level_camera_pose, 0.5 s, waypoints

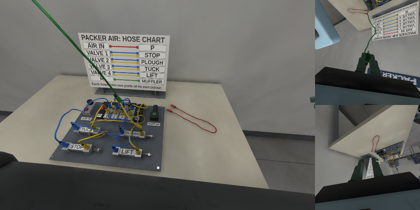R 551 271 239, -67 67 32, -43 0 -90, 25. L -266 -181 165, 54 64 54, -70 0 71, 12. Base. Head 5 50. Camera 522, 0 76 65, 100 0 0
R638568310433567532457500410025 L433455291554564554430500571012 B500500500 E500500

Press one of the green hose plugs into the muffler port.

L433455292554564554430500571000 B493462500
